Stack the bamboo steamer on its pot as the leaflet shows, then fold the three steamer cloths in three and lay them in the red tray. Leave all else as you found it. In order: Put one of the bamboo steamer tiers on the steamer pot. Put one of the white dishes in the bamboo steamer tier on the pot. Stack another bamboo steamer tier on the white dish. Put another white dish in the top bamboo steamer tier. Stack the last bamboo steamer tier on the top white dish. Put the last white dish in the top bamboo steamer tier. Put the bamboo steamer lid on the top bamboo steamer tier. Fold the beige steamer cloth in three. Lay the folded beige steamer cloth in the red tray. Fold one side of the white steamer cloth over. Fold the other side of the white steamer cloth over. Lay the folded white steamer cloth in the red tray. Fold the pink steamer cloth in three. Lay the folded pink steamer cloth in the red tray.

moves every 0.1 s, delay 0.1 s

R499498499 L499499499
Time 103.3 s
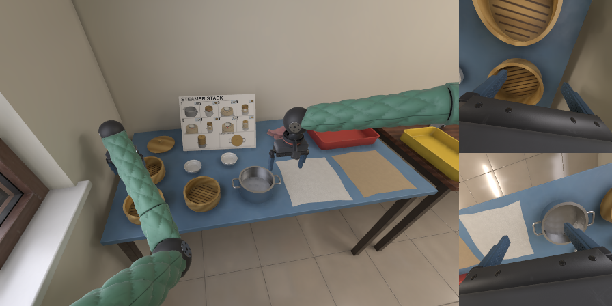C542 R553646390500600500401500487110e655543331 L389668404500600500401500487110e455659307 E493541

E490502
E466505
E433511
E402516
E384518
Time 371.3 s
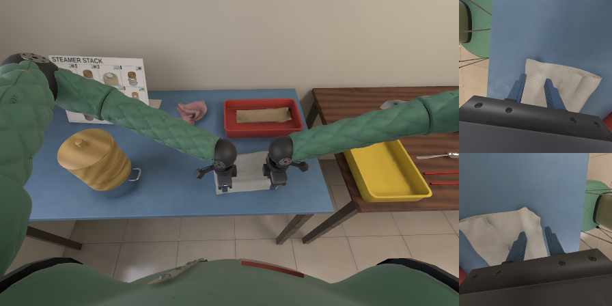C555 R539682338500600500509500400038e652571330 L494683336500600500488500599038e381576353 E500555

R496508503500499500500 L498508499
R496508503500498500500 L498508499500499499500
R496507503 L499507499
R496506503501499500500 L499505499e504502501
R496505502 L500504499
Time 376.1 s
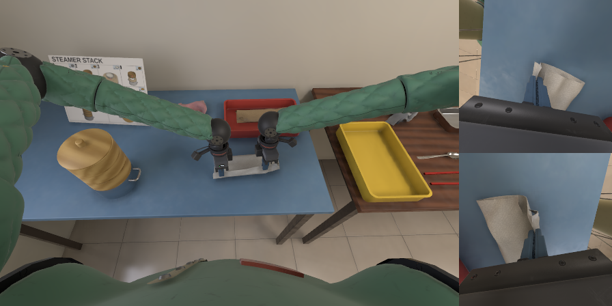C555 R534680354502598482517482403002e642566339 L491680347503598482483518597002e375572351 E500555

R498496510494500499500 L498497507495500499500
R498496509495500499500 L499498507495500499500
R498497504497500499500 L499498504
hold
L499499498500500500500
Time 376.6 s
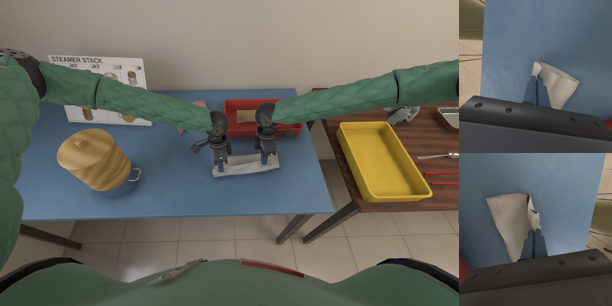C555 R534678358504597474516474405002e639566341 L490679351504597475484525595002e375572350 E500555

L500499498
R500499499
hold
hold
R499501502497500500500 L499500502497500499500
R498503506495500499500 L499501504494500499500
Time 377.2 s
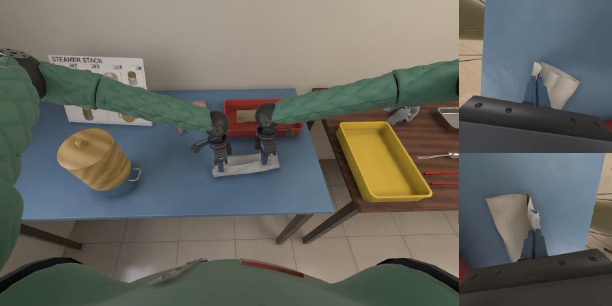C555 R534678359504597474516474405002e639566341 L490679351504597475484526595002e375573350 E500555

R498505508494500499500 L499502505493500499500
R498504507494500499500 L499502506493500499500
R498504506494500499500 L498502506494500499500
R498504506495500499500 L498502505494500498500
R498503506495500499500e485505509 L498502504494500499500
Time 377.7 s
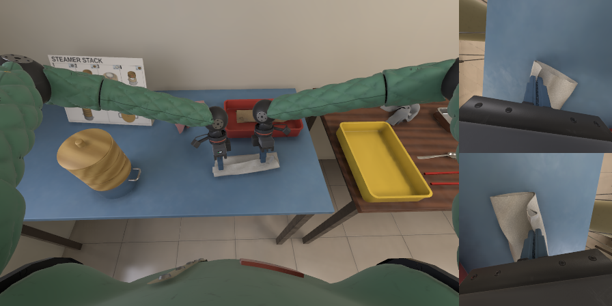C555 R533681362506593464516464408002e634569344 L490681354506593464485537592002e375576349 E500555

R498502505494500499500 L499502503494500499500e506506502
R498503505494500499500 L499502503495500499500
R499504504494500499500 L499502504495500499500
R500504504495500499500 L499503504495500499500
R499504503495500499500 L499503503495500499500
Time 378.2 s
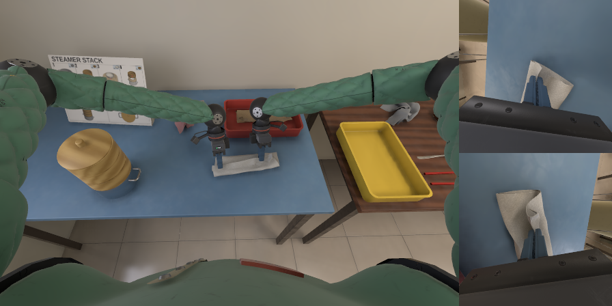C555 R532684366507588453515452413002e628572347 L489683357508588453486548586002e376579349 E500555

R499504502495500499500 L499504502495500499500
R499503502495500499500 L499504502496500499500
R500501502497500499500
L499499499499500500500
hold
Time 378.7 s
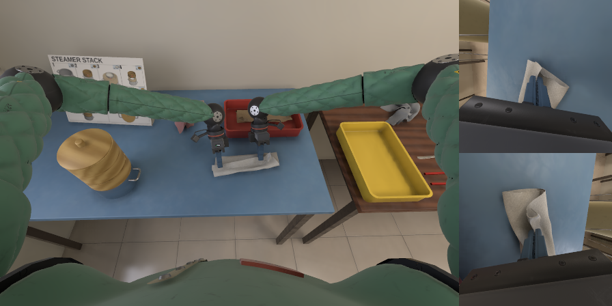C555 R532686367508584446514446417002e625574348 L489685358510584447486554583002e377582349 E500555

L500499499
hold
hold
hold
R501499499
hold
